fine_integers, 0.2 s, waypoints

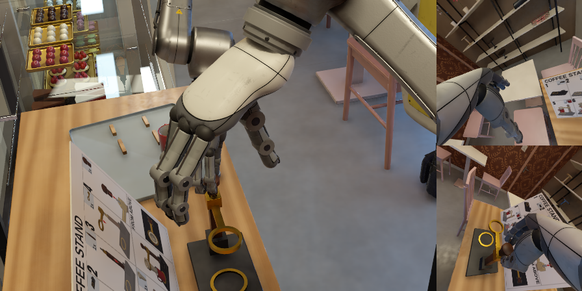R 475 -245 196, 0 0 -100, 77 64 0, 34, tips 15 26 134, 25 76 135, 7 76 135, -11 43 71. L 663 93 506, 0 0 -100, -100 0 0, 104, tips 9 10 133, 25 -112 135, 7 -113 135, -11 -113 131. Base. Camera 921 519 899, -42 -69 -58, -83 56 -7
47451,-24459,19587,-13271,-28456,-20,3394,1452,2578,13383,2523,7571,13478,687,7614,13501,-1097,4341,7091,66318,9331,50558,-22214,22213,45,10370,877,989,13310,2491,-11247,13484,653,-11254,13532,-1134,-11324,13128,0,0,0

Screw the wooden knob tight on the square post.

47519,-24469,19586,-13372,-28406,-80,2302,1447,2845,13381,2599,7046,13479,685,6904,13502,-1095,4347,7045,66328,9370,50560,-22215,22213,22,10370,877,989,13310,2491,-11247,13484,653,-11254,13532,-1134,-11324,13128,39,75,1
